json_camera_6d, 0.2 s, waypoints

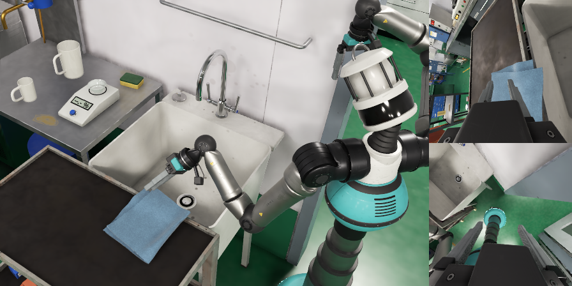R 428 -221 1419, -5 73 68, 97 -13 21, 80. L -204 142 1428, -77 58 26, 36 6 93, 32. Camera 2072, 4 -73 -68
{"right": {"position": [0.428, -0.221, 1.419], "rotation": [-0.240, -0.670, 0.702, 0.970, -0.132, 0.206], "gripper": 0.080}, "left": {"position": [-0.204, 0.142, 1.428], "rotation": [-0.529, -0.810, 0.253, 0.357, 0.058, 0.932], "gripper": 0.032}}

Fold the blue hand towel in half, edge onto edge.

{"right": {"position": [0.428, -0.221, 1.419], "rotation": [-0.241, -0.670, 0.702, 0.970, -0.132, 0.206], "gripper": 0.080}, "left": {"position": [-0.200, 0.139, 1.434], "rotation": [-0.523, -0.808, 0.272, 0.346, 0.090, 0.934], "gripper": 0.032}}
